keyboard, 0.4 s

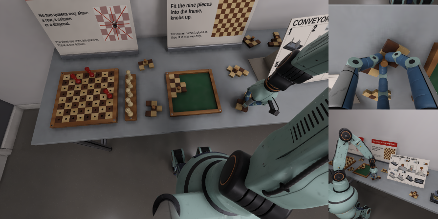R 382 584 261, 1 100 0, -91 0 42, 9, tips 0 -10 146, 11 6 146, -13 7 146. Base. Head -5 69. Camera 627, 0 93 36, 100 0 0

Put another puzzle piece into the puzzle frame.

> a9 r34 w4 e2 x9
